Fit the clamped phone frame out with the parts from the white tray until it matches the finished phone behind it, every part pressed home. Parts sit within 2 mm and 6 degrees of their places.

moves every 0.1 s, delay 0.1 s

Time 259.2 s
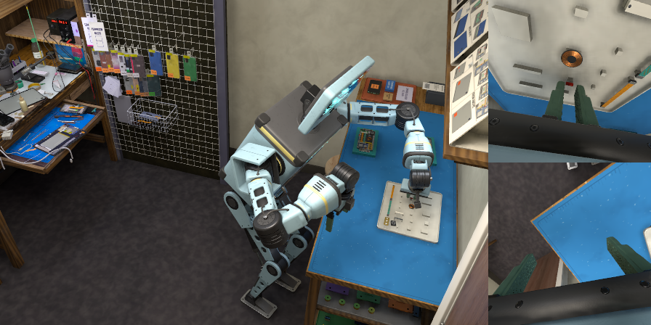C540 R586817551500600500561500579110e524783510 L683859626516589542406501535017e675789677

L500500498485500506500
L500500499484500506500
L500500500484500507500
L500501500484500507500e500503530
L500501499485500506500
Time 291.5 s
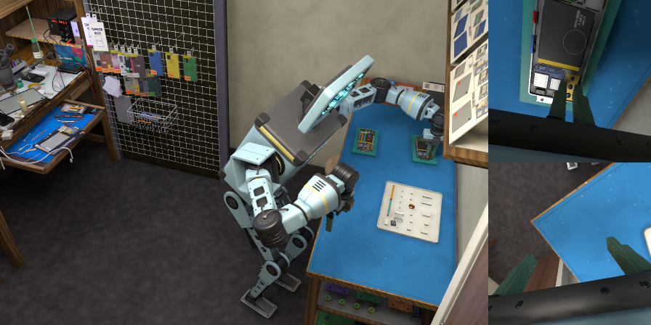C540 R586817551500600500561500579110e524782510 L723858695500600500598500478011e661798741

L500501501
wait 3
L500497501
L500495500
L500494499
L500494498
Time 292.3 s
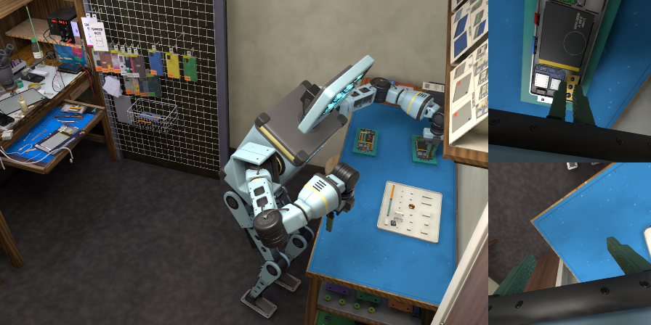C540 R586817551500600500561500579110e524782510 L723857696500600500598500478011e661797741

L498487496
L494481491500500500513
L485485479
L477493467
L474499460500499501500
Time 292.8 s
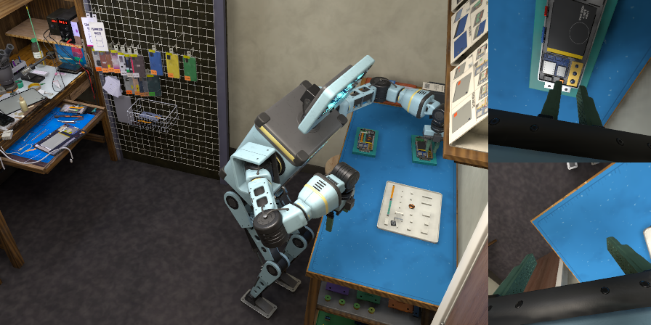C540 R586817551500600500561500579110e524782510 L720851691500600500598500478024e661796741

L473501460
L471500460
L470498461500499500500e508497486
L472498459
L475499457500499500500
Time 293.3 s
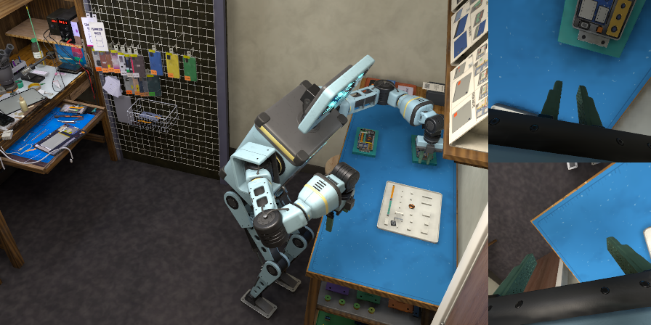C540 R586817551500600500561500579110e524782510 L705850670500600500598500480024e665796735

L475502458500499501500
L475500459e512498474
L472501462
L470500463500499500500
L471500462
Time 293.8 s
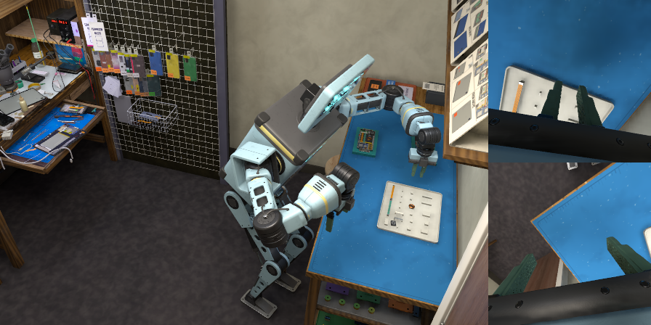C540 R586817551500600500561500579110e524782510 L691850647500600500598500481024e671796722

L473500459e510499465
L474499458499499500500
L473498459
L473496459500499500500
L474498459e502497457
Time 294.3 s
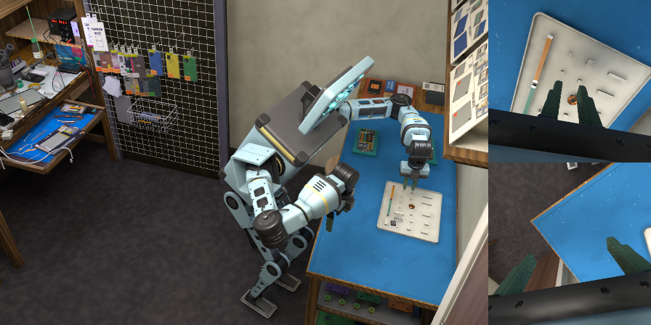C540 R586817551500600500561500579110e524783510 L677850625500600500599500483024e676796703

L473500459500499501500
L473502460
L475510461
L480515463e493506462
L484517469499499500500
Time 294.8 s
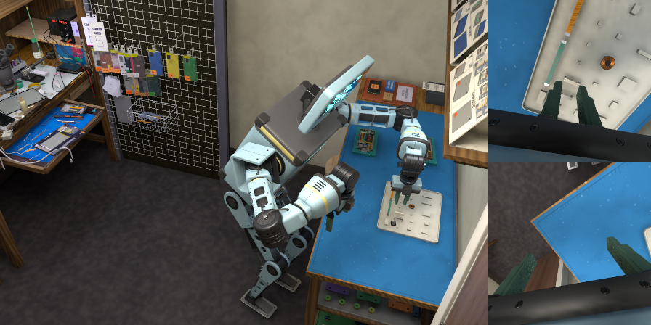C540 R586817551500600500561500579110e524782510 L663851603499600501599501484024e676797679

L489512476
L492510484
L495506490
L497507495
L499508498
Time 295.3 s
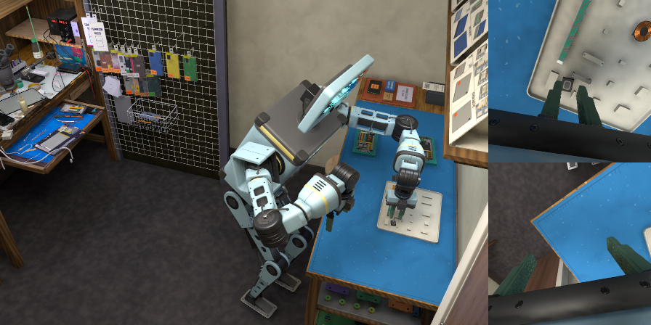C540 R586817551500600500561500579110e524782510 L657857592499600500599501485024e673800667

L500507500
L500505501
L500503501
L500501500
hold
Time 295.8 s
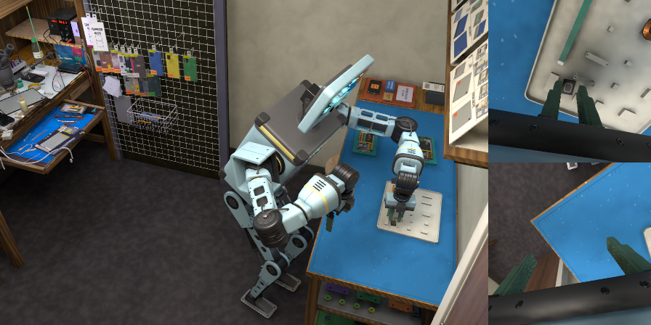C540 R586817551500600500561500579110e524782510 L656860591499600500599501485024e673802667

hold
L500500499500501500476
L499500498500501499500
L498500497
L498500496
L498501497
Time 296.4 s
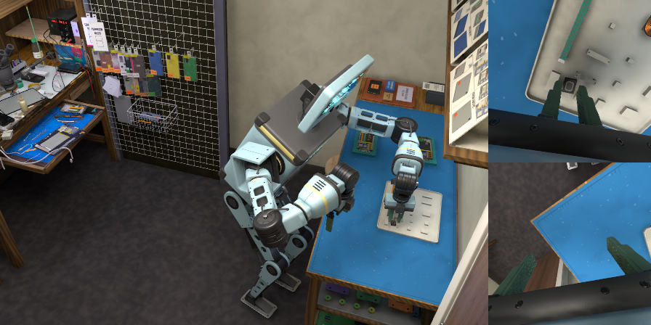C540 R586817551500600500561500579110e524782510 L656860590500600500599500484017e672802666

L498503498
L499504499
L500503500
L500502500
L499502499
